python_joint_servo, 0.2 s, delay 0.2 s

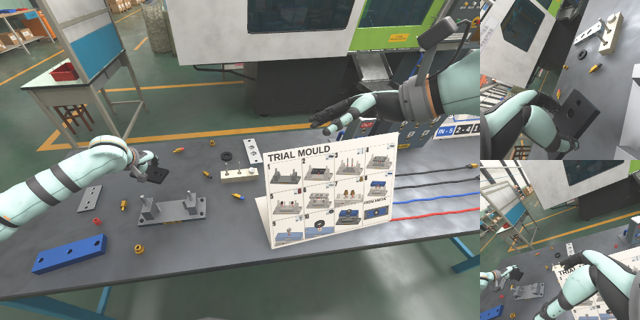R joints 67 74 -31 123 -102 72 -100, 429 -106 416, -18 86 -48, 92 -3 -40, 81, tips 13 -10 103, 18 89 104, 3 89 105. L joints 33 67 -29 106 65 -76 50, 529 357 138, 5 20 -98, -99 16 -2, 50, tips 12 -9 105, 17 -70 105, 3 -71 105. Torso joints 279. Base. Camera 127 4 611, 72 8 -69, 10 -99 -1
right.servo_j([1.171, 1.291, -0.541, 2.140, -1.775, 1.254, -1.747])
right.gripper.move(0.081)
right.move_thumb(0.013, -0.010, 0.103)
right.move_index(0.018, 0.089, 0.104)
right.move_middle(0.003, 0.089, 0.105)
left.servo_j([0.580, 1.163, -0.510, 1.846, 1.133, -1.335, 0.864])
left.gripper.move(0.050)
left.move_thumb(0.012, -0.009, 0.105)
left.move_index(0.017, -0.070, 0.105)
left.move_middle(0.003, -0.071, 0.105)
torso.move(0.279)
base.move(0.000, 0.000, 0.000)

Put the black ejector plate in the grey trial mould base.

right.servo_j([1.180, 1.286, -0.546, 2.147, -1.785, 1.257, -1.734])
left.servo_j([0.574, 1.172, -0.504, 1.849, 1.139, -1.329, 0.860])
left.gripper.move(0.035)
left.move_thumb(0.014, -0.045, 0.095)
left.move_index(0.017, -0.047, 0.101)
left.move_middle(0.004, -0.059, 0.102)
base.move(0.006, -0.035, 0.034)
